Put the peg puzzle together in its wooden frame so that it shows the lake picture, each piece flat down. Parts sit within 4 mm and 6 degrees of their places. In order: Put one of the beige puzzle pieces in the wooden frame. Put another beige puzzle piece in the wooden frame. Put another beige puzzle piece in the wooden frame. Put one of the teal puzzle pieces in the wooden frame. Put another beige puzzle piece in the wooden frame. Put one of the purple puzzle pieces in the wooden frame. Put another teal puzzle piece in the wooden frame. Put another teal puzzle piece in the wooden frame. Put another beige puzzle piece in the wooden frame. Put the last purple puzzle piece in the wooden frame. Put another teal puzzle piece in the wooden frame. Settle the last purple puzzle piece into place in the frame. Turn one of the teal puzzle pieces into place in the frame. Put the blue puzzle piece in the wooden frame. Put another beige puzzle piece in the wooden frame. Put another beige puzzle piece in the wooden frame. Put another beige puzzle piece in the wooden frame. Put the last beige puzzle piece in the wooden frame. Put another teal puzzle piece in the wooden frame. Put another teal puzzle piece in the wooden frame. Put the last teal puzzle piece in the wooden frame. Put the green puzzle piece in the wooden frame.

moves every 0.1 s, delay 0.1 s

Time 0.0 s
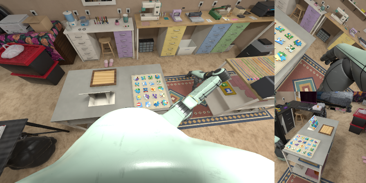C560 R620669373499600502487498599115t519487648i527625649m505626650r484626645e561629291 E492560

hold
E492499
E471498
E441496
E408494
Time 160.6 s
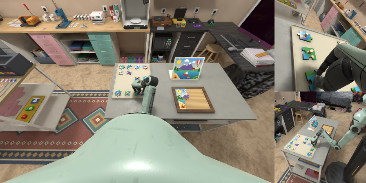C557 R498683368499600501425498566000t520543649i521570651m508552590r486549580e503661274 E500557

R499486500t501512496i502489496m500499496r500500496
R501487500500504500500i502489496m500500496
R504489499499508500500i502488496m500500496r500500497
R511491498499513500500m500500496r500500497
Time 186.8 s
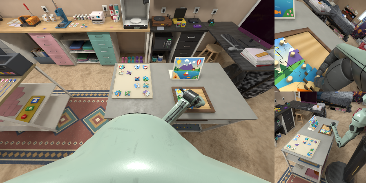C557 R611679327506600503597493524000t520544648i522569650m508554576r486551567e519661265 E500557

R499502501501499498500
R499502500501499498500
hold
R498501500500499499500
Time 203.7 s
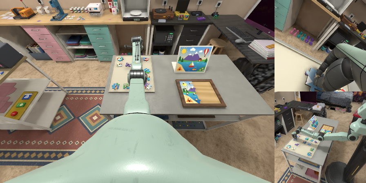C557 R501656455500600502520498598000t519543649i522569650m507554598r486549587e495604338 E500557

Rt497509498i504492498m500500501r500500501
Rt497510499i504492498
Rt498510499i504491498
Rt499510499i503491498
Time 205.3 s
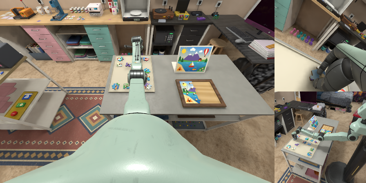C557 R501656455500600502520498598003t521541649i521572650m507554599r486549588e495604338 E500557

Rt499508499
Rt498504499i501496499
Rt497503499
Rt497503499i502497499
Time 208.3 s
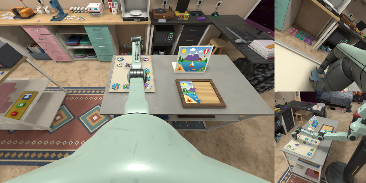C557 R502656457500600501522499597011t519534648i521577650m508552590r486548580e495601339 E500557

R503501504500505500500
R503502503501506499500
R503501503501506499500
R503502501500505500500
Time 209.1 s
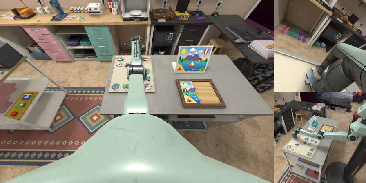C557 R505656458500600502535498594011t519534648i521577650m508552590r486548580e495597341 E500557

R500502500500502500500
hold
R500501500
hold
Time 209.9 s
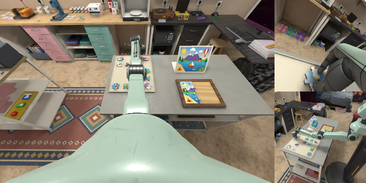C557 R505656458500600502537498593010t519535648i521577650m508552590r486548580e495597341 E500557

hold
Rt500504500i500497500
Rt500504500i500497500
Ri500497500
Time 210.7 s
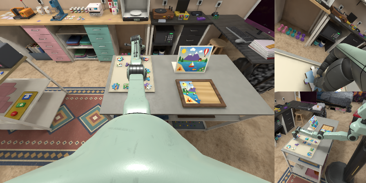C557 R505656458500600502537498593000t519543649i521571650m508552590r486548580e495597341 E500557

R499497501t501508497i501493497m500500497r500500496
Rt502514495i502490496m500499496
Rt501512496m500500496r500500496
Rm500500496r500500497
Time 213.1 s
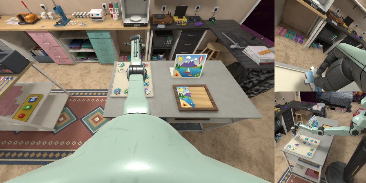C557 R506654456500600502537498593000t519545648i522570649m508553576r486551568e495600340 E500557

R504503486500497500500
R506503479499497500500
R508503474499496500500
R510504469500495500500
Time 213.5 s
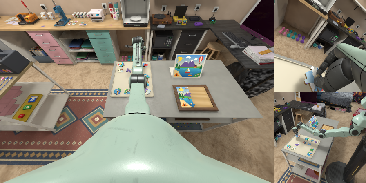C557 R509655448500600502532498595000t520545648i522570649m508554576r486551568e497615333 E500557

R513504466499494500500
R516504463499493500500
R518504460499492500500
R521505458498492500500
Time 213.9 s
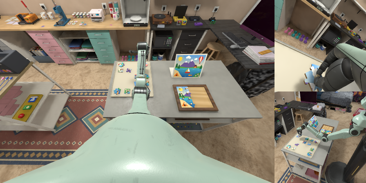C557 R516656432500600503522497597000t520545648i522570649m508554576r486551568e502631321 E500557

R522505458498492500500
R524505458499492500500
R526505459499491500500
R528505460498491500500
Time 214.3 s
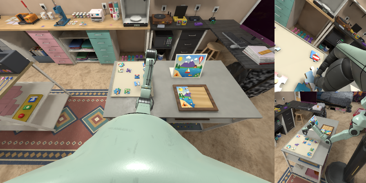C557 R527657414500600503510497599000t520545648i522570649m508554576r486551568e509642309 E500557

R530505462498491500500
R532505464499491501500
R535505466499491501500
R537505469499490500500
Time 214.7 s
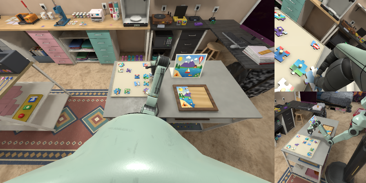C557 R541659398500600503496497600000t520545648i522570649m508554576r486551568e517648299 E500557

R538504472499489500500
R540504474498490500500
R542504478499491500500
R544504482499492500500
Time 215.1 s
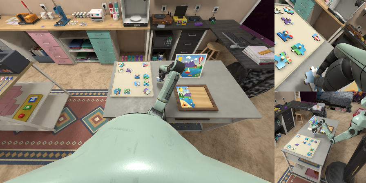C557 R558661387500600502481498598000t520545648i522570649m508554576r486551568e527648294 E500557

R545502484499492500500
R546502486499493500500
R546502487500494500500
R546502488500494500500
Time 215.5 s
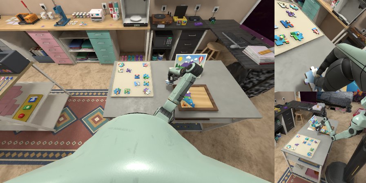C557 R579661380499600502470498595000t520545648i522570649m508554576r486551568e539642294 E500557

R546502488500494499500
R545502489500494499500
R546502490500493499500
R545501491500493499500
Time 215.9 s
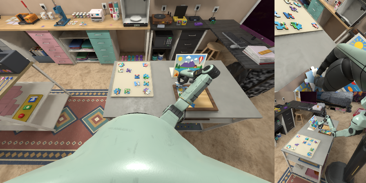C557 R600662376499600501460498592000t520545648i522570649m508554576r486551568e553633295 E500557

R541502492500494500500
R537502493500494500500
R531502494500493499500
R526503494500493498500
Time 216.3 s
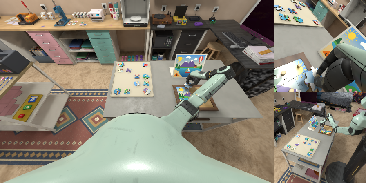C557 R616663373498600501451498587000t520545648i522570649m508554576r486551568e565619296 E500557

R518504495500494499500
R511504496500494499500
R504506497500495499500
R499508497
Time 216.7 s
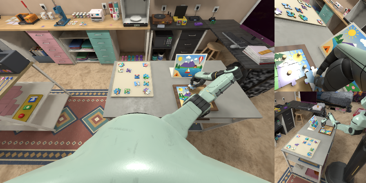C557 R623666372498600501443498582000t520545648i522570649m508554576r486551568e571608298 E500557

R496508498
R496507499
R496505499
R496504498
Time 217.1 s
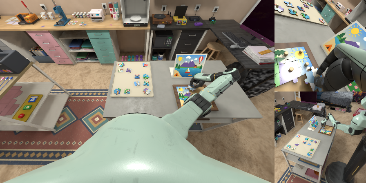C557 R623669372499600501443499582000t520545648i522570649m508554576r486551568e571609298 E500557

R496503498
R497501499
hold
Rt503510497
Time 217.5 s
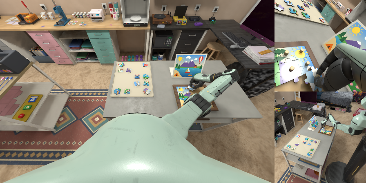C557 R623670372499600501443499582000t520545648i522570649m508554576r486551568e571609298 E500557

hold
hold
R496499498
hold
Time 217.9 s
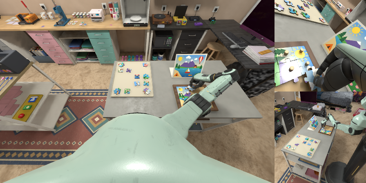C557 R623670372499600501443499582000t521545648i522570649m508554576r486551568e571609298 E500557

R496499498
hold
hold
hold
R497499499e509486502
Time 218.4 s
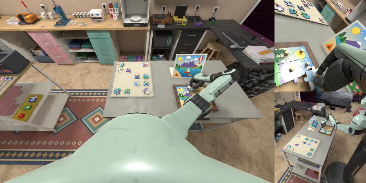C557 R623669372499600501443499582000t521545648i522570649m508554576r486551568e571609297 E500557

Re509490501
Re508496501
R497499498e508500501
Rt500510497i501489497e509501501
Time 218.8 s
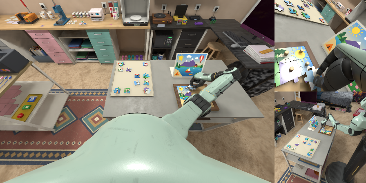C557 R623665372499600501443499582000t521545648i522570649m508554576r486551568e571609297 E500557

Re509500502
R497500499e509499502
Re508496502
R497501499e508492501
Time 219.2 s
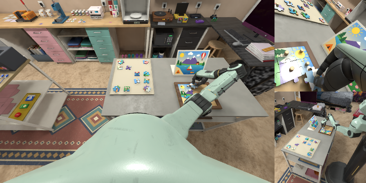C557 R623659371499600501443499582000t520544648i522569650m508554576r486551568e571608298 E500557

hold
hold
hold
R497501499500499500500
R497501499501498501500
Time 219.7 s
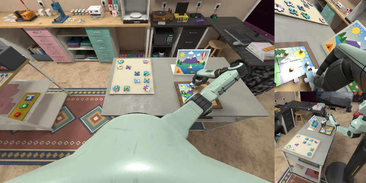C557 R623658371499600501443499582000t520544648i522569650m508554576r486551568e572607298 E500557

R497501498501498501500
R498502498501498501500
R498503498502497502500
R497502497503496502500
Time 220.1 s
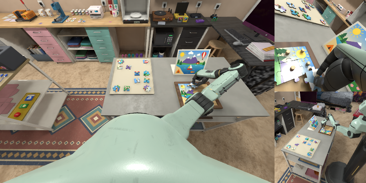C557 R623659372497600502440496580000t520544648i522569650m508554576r486551568e573604298 E500557

R496502496502496501500
R496502497501497501500
hold
R495500497501499500500
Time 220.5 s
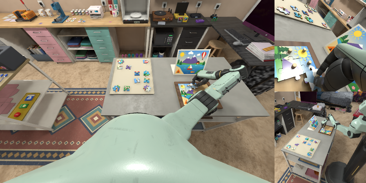C557 R623660371494600505436493576000t520544648i522569650m508554576r486551568e575601298 E500557

hold
hold
R495500498500500501500
hold
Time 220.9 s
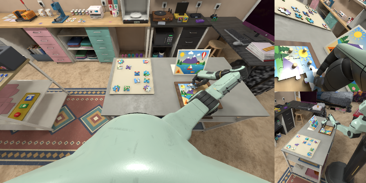C557 R623660371494600505435492576000t520544648i522569650m508554576r486551568e575601298 E500557

hold
hold
hold
R496499497
hold
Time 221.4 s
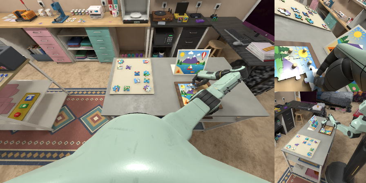C557 R623660371493600505436491576000t520544648i522569650m508554576r486551568e575600298 E500557

R496500497
R495501497
R494501497
R494501497
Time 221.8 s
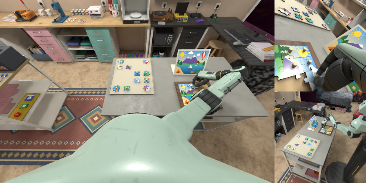C557 R623661371493600505436491576000t520544648i522569650m508554576r486551568e576599298 E500557

R494501498
R495501498
R494501497
R494501496
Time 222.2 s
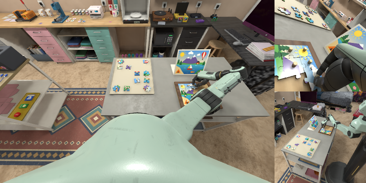C557 R623662371493600505436491576000t520544648i522569650m508554576r486551568e576599298 E500557

hold
R494500497
R494500497t500510497i502489496
hold
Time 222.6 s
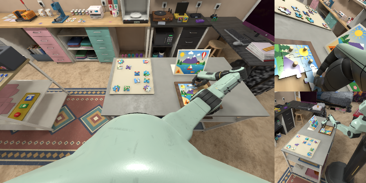C557 R623662371493600505436491576000t520544648i522569650m508554576r486551568e576599298 E500557

R494500497
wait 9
Rt500505498i501495498
Rt501500500i500499500
Rt500499500i500501500
hold
Rt500499500i500501500
Rt500499500i500501500
R494499497t500495500i499505500m500500501r500500501
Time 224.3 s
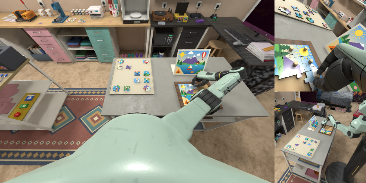C557 R623662371493600505436491576002t520542648i522571650m508554576r486551568e576599298 E500557

Rt500493500i499507500m500501504r500498506
Ri499505500m500498508r500497508
Rm500496507r500498508
R494499497m500499507r500499506
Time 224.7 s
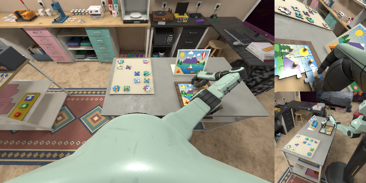C557 R623662371493600505436491576011t520536648i521578650m508553582r486548574e576600298 E500557

Rm500500506
Rm500501504r500500502
Rm500500503
hold
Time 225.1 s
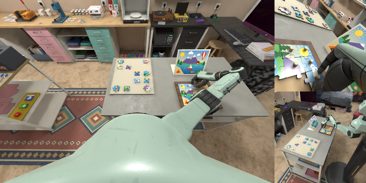C557 R623662371493600505436491576011t520535648i521578650m508552590r486548579e575600298 E500557

hold
hold
R495498498
hold
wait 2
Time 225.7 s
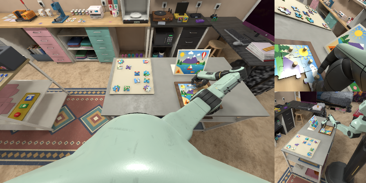C557 R623662371493600505436491576011t520535648i521578650m508552590r486548579e576599298 E500557

hold
hold
R493499496
hold
hold
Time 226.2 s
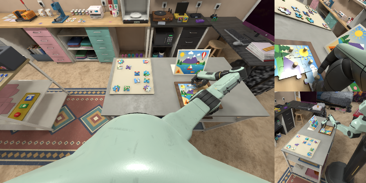C557 R623662371493600505436491576011t520535648i521578650m508552590r486548579e575601298 E500557

hold
hold
R495497498
R495491498e506480500
R495482497e505475500
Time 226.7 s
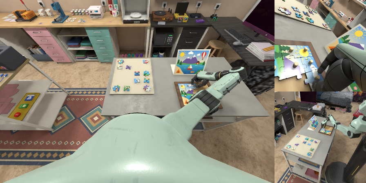C557 R623661371493600505436491576011t520535648i521578650m508552590r486548579e575600298 E500557

R495477497e505471499
R495480497e506469500
R495484498e506469500
R495486498e506469500
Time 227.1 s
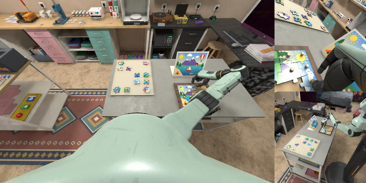C557 R623659371493600505436491576011t520535648i521578650m508552590r486548579e575601298 E500557

R495491498e506468500
hold
hold
hold
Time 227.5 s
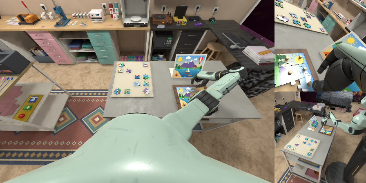C557 R622661371493600505436491576011t520535648i521578650m508552590r486548579e575602298 E500557

hold
R493499498500501499500
R489499499500502499500
R485501499500504500500
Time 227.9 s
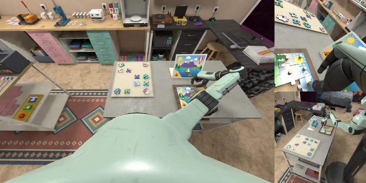C557 R622661371494600505436492577011t520535648i521578650m508552590r486548579e573606297 E500557

R483501500500505500500
R480501501500505500500
R477500501500506500500
R475501502500507500500
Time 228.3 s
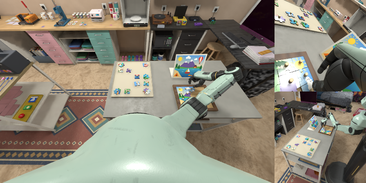C557 R615661371495600506442492581011t520535648i521578650m508552590r486548579e565620295 E500557

R470501503500508500500
R466501504500509500500
R463502504499511500500
R458502506499512500500
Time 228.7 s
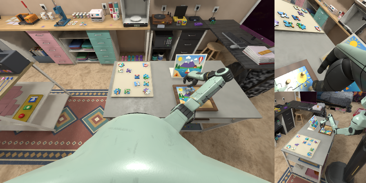C557 R602661373496600507454492588011t520535648i521578650m508552590r486548579e554634292 E500557

R453502508500513500500
R451502510500514500500
R451502511499515501500
R451503512499515501500
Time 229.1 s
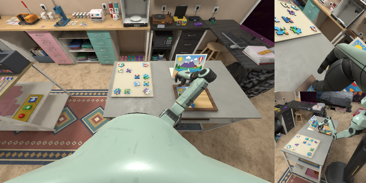C557 R583662376498600507474493596011t520535648i521578650m508552590r486548579e538646289 E500557

R452503513500515500500
R451503513500515500500
R451503514499515500500
R452503515499514500500
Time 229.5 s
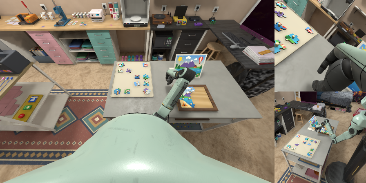C557 R562662381499600506497494600011t520535648i521578650m508552590r486548579e523653287 E500557

R453502516500514500500
R454502519500514500500
R455502522500513500500
R456503524500512500500
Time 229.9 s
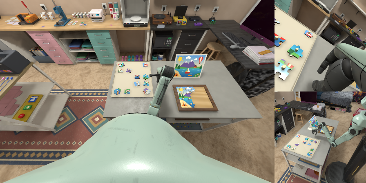C557 R543663388500600506519495598011t520535648i521578650m508552590r486548579e511655289 E500557

R456503525499511500500
R457502526499511500500
R458502527500511500500
R458502528500511500500
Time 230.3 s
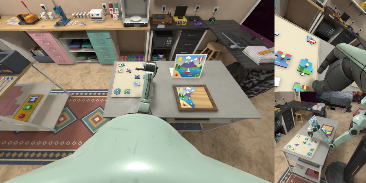C557 R524664398501600504536496593011t520535648i521578650m508552590r486548579e501652296 E500557

R459502528500511500500
R460503529501511500500
R460504530501512500500
R460504530500512500500
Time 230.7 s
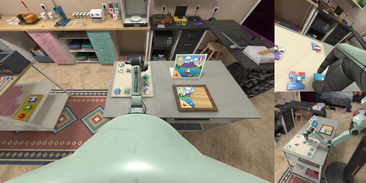C557 R506665411501600504552496585011t520535648i521578650m508552590r486548579e491645306 E500557

R460505529500512500500
R463506528500513500500
R467506527500513500500
R472506524500513500500
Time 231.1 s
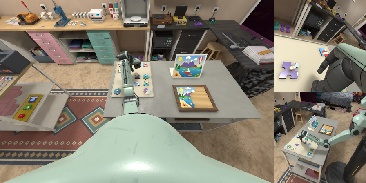C557 R490666422502600503568497573011t520535648i521578650m508552590r486548579e481633318 E500557

R476506520500512500500
R480506516500512500500
R487506511501512500500
R491507507501510500500
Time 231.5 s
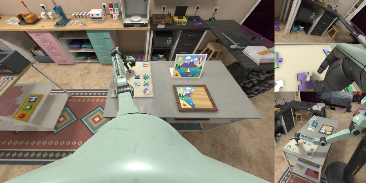C557 R480669430502600502581497559011t520535648i521578650m508552590r486548579e474619327 E500557

R496510504500506500500
R498511502500503500500
R499512501
R499512501
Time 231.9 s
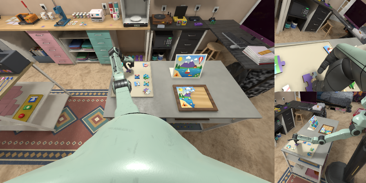C557 R479672431502600502586497552011t520535648i521578650m508552590r486548579e472616329 E500557

R499511500500500500500
R500509500
R500507501
R499505501
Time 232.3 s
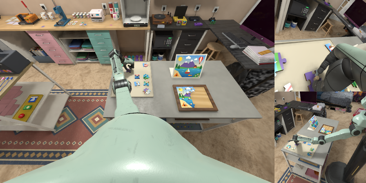C557 R479676431502600502586497552011t520535648i521578650m508552590r486548579e472616329 E500557

hold
hold
Rt499499500
hold
R499503502
